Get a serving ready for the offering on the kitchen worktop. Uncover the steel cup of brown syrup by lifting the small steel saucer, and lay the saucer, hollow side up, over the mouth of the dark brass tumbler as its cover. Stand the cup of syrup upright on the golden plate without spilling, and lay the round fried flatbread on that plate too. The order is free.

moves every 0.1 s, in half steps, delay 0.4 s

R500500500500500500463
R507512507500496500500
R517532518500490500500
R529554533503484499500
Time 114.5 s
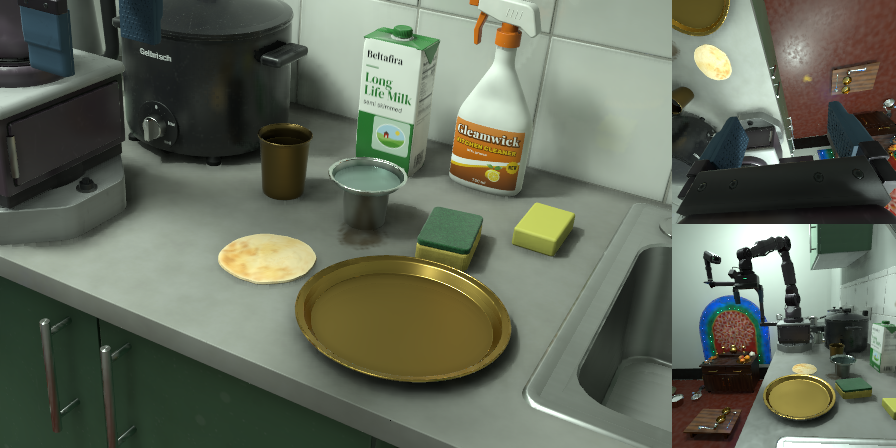C529 R455563427500600500451500413094e420488488

R541572543503478499500
R548584550503474499500
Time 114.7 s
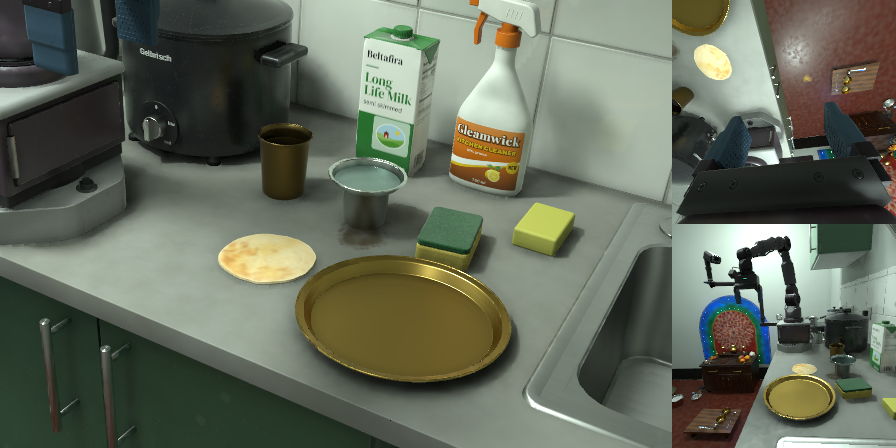C529 R456564427500600500452500412064e420488488

R549588553503472499500
R549588553503472499500
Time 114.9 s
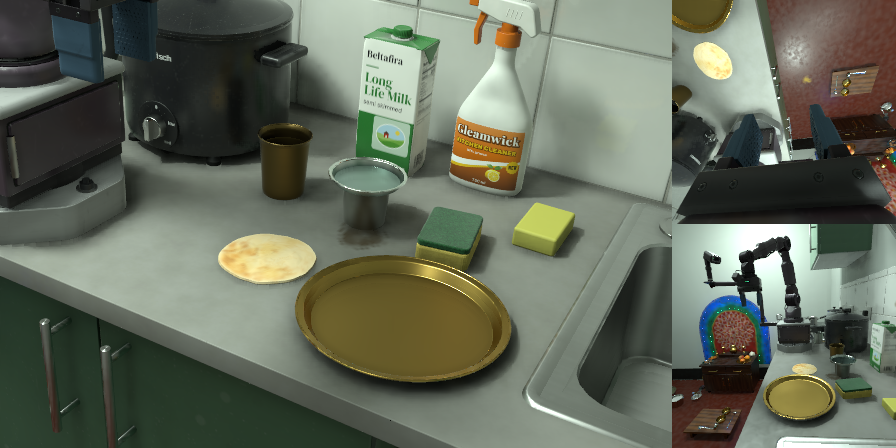C529 R459570430500600501457501410057e422488487

R549588553501472498500
R549588553501472498500
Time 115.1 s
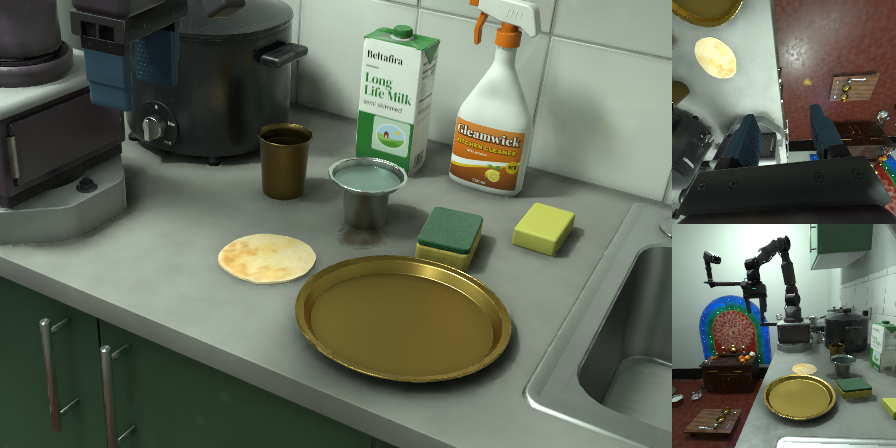C529 R464579436500600502466501406057e425489485

R549588553503472499500
R547588552503474499500
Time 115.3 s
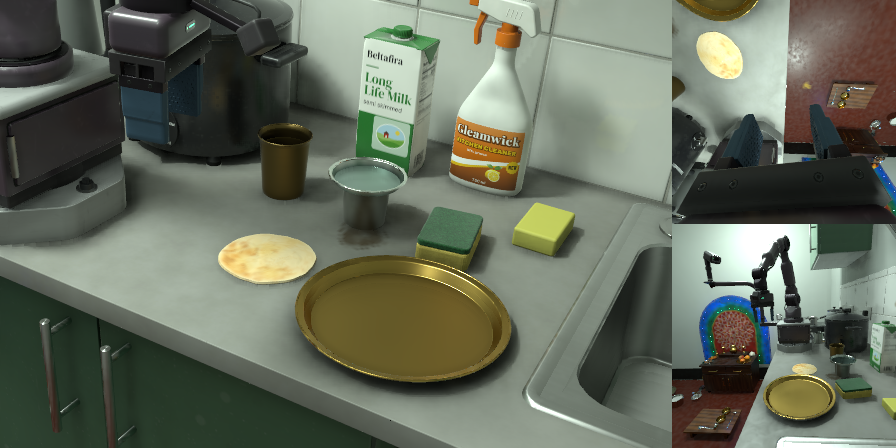C529 R469588441500600503476503403057e429491481

R549588553503474499500
R547586552503474499500
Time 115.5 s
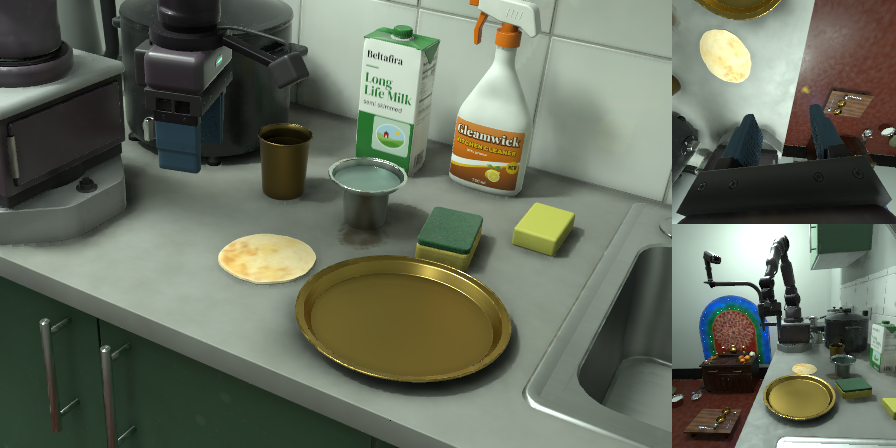C529 R474598447500600503486503401057e435494478

R547582549501474498500
R538568541501478498500
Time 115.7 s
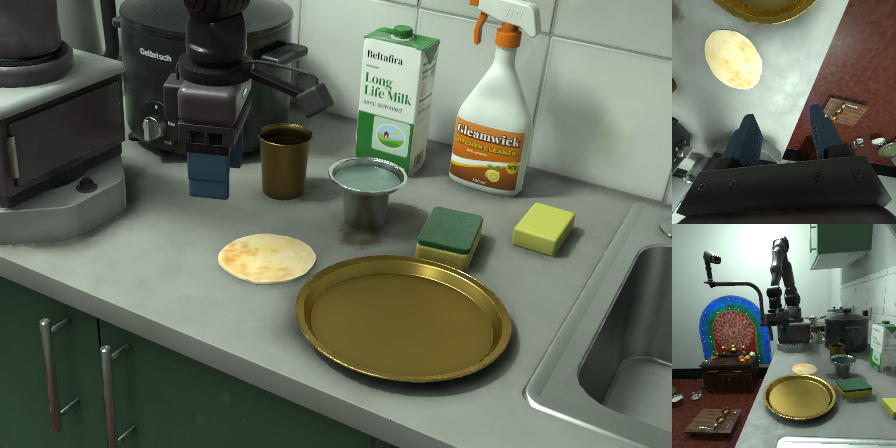C529 R479607453499600504496504400057e442498475

R528550530501484498500
R515530517501490498500
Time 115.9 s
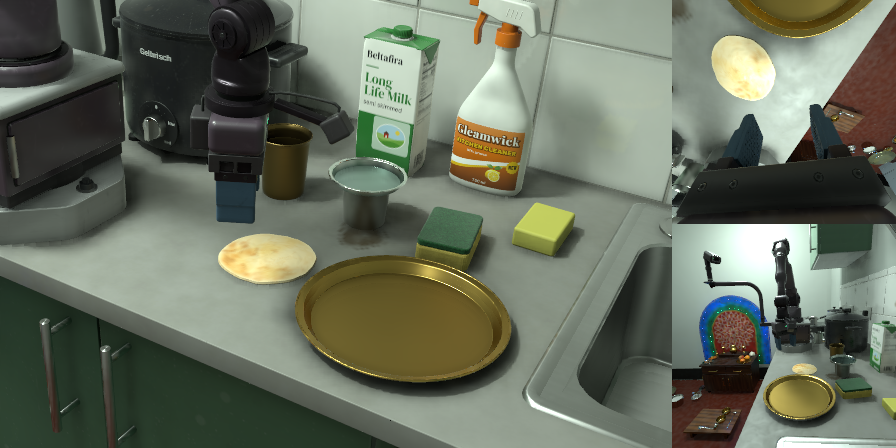C529 R484617458499600505506505400057e449504472

hold
R502502501
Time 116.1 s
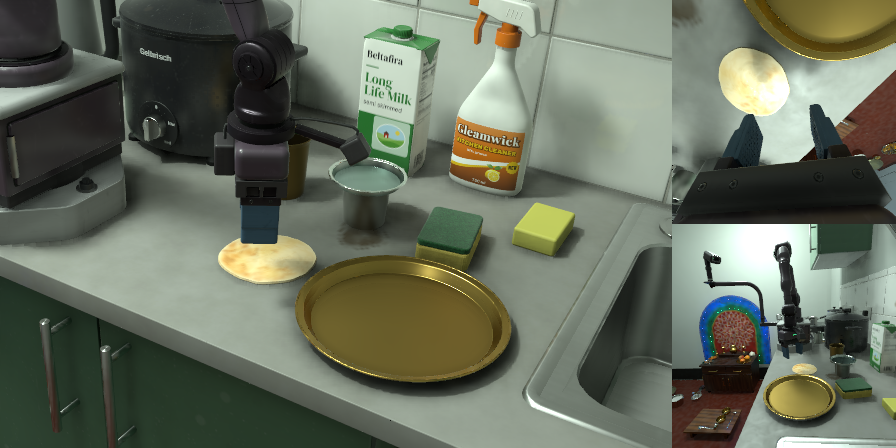C529 R489625463499600505515505401057e456509472

hold
hold
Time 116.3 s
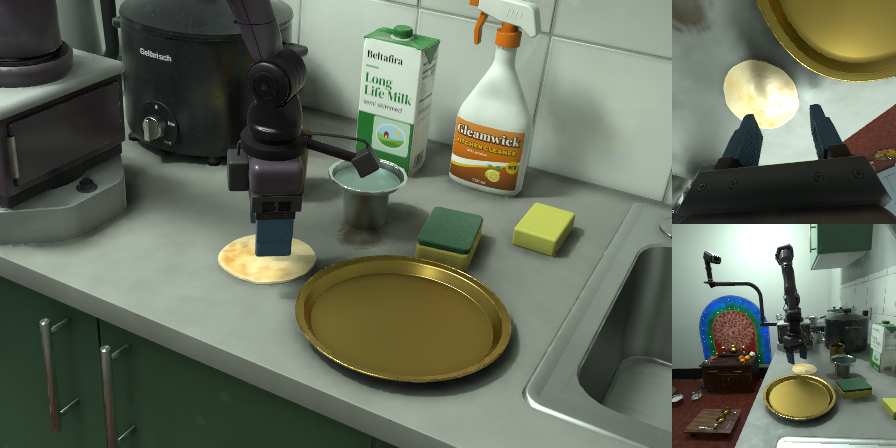C529 R491628465499600506519506402057e459512472

R500508500
R498524499
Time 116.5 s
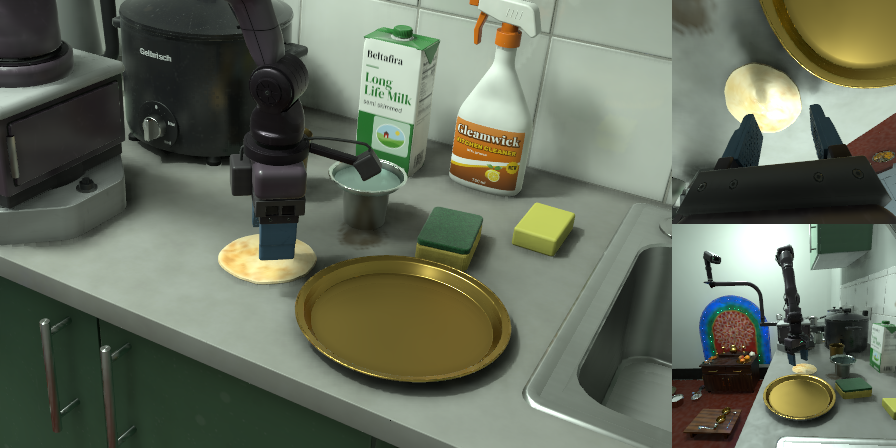C529 R491628465499600506519506402057e459512471

R498538499
R498544499
R501538498
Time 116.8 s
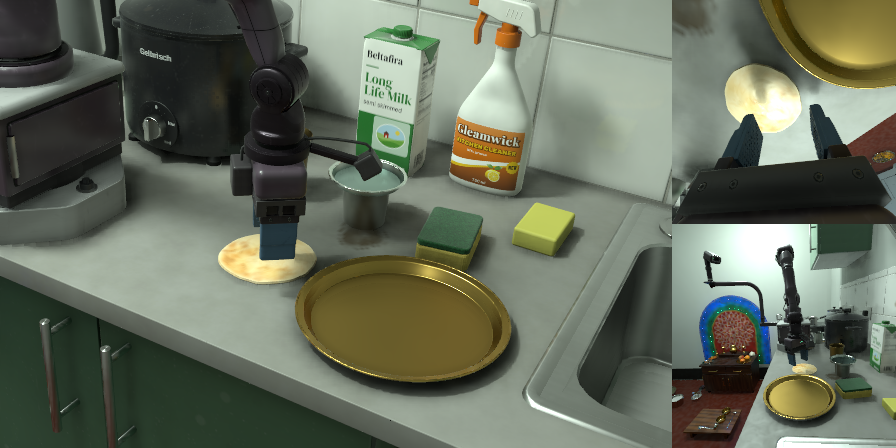C529 R491629465499600506519506402057e459513471

R500528500500500500486
R500516500
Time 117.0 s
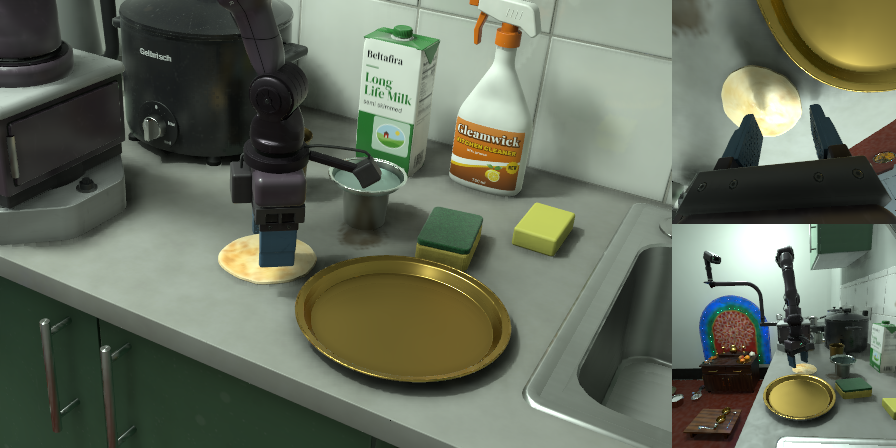C529 R491633465499600506519506402057e461516470

R500508500502500501473
hold
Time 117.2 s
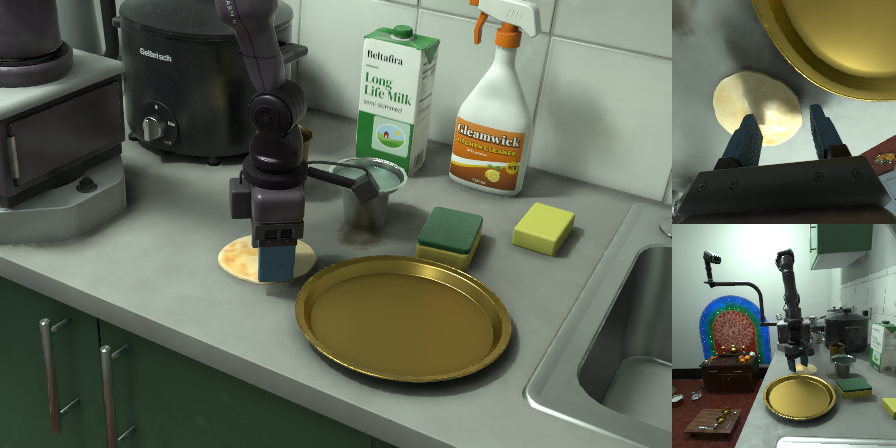C529 R491637465499600506519506402057e464519469

R498502499502500501490
R498502499504500500490
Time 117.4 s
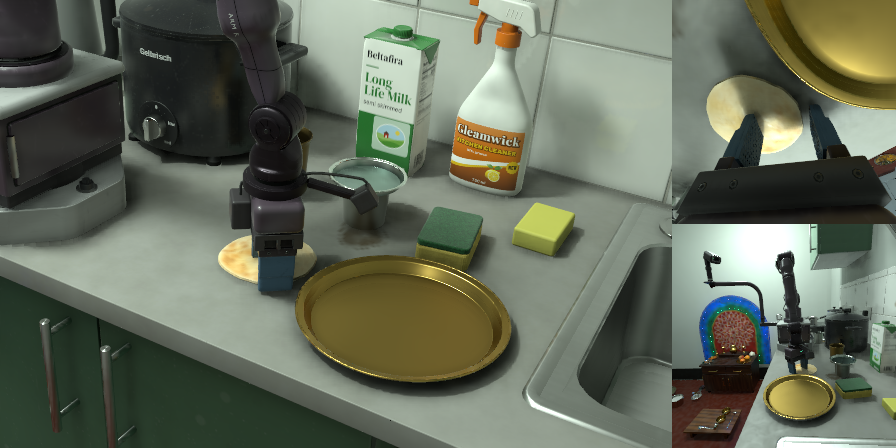C529 R491639465499600506519506402043e465521469

R501502498504500500490
R500502500504500500490
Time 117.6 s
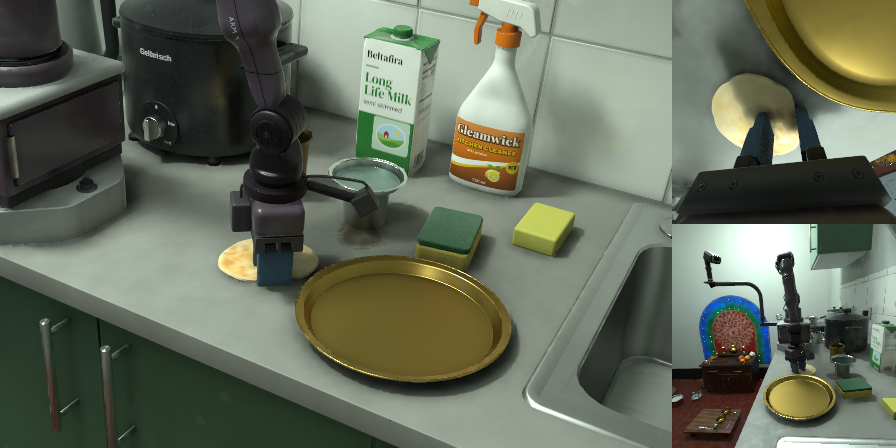C529 R491639465499600507519507402029e465521468

R498504499504500500495
R498504499504500500495
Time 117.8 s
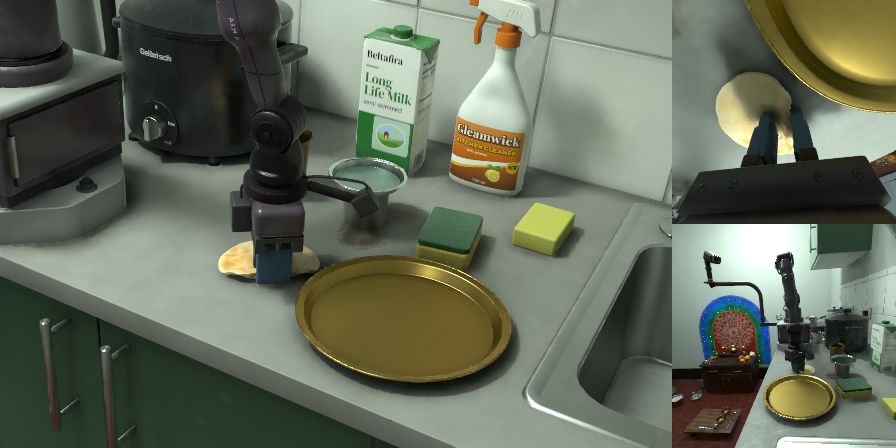C529 R491639465498600508519508402019e464521467

hold
R500504500502500501500
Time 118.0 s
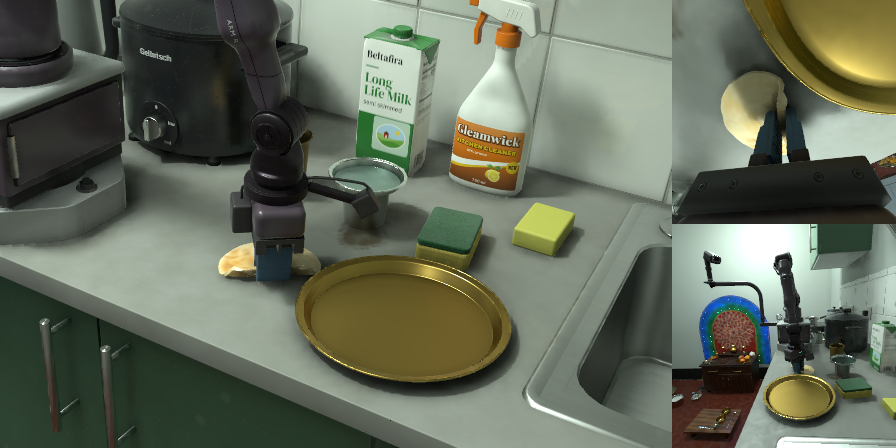C529 R491639465498600510519510402009e463521466

hold
R498504499502502501500
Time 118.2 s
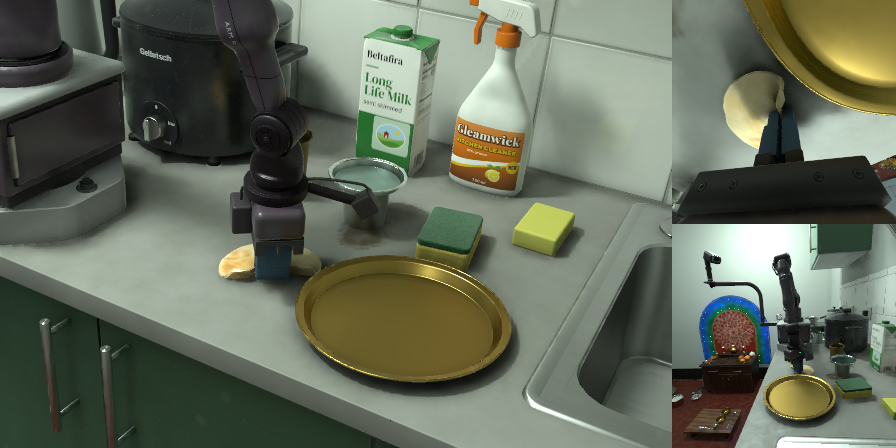C529 R491639465498599512519512403002e463522465

hold
R500504500500500500500
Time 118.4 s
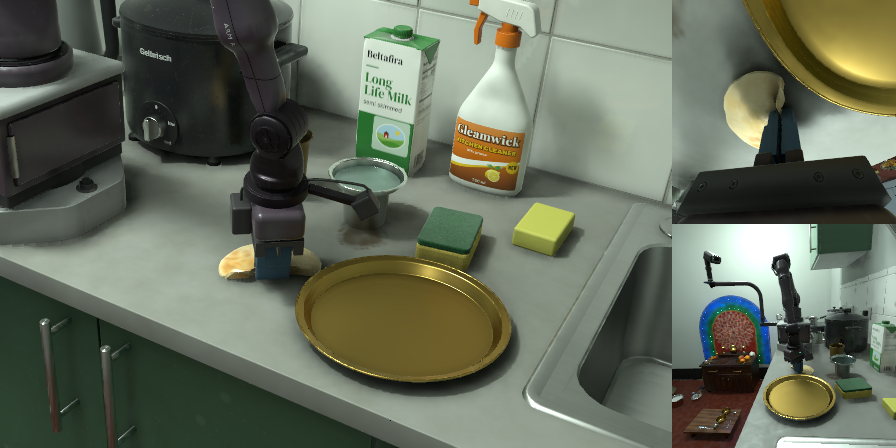C529 R491639465498599512519512403002e463522465

hold
hold
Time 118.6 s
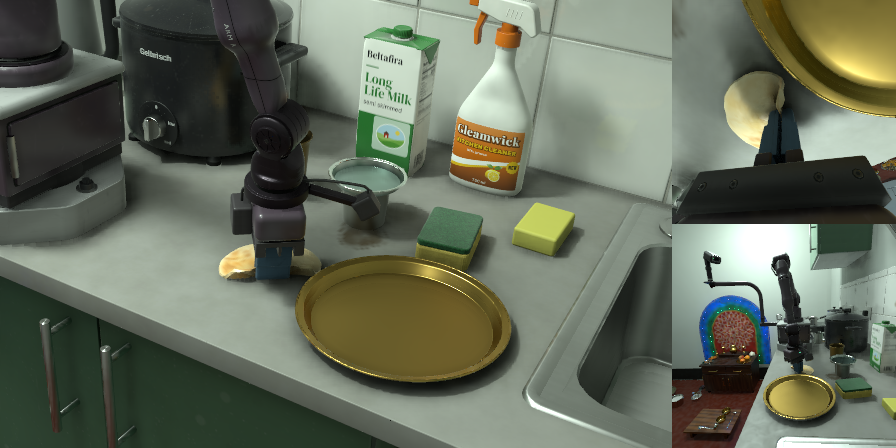C529 R491639465498599513519513403002e462522464

R500498500
R499488502
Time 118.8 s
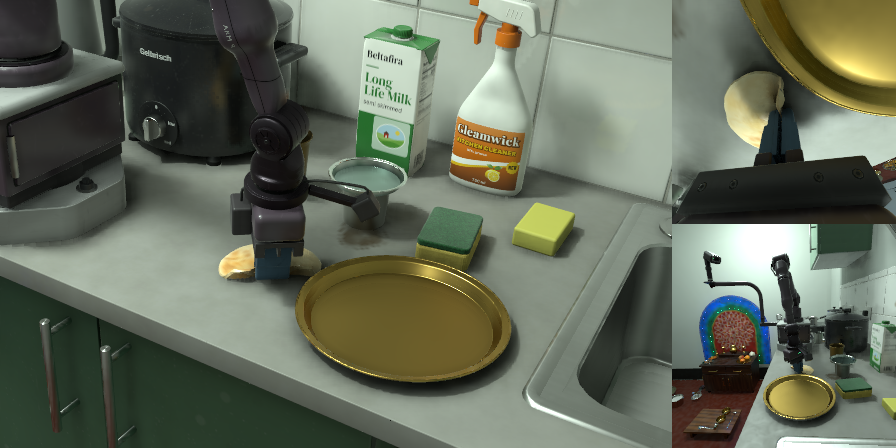C529 R491639465498599513519513403002e462522464

R498474503
R498460511
R500444514
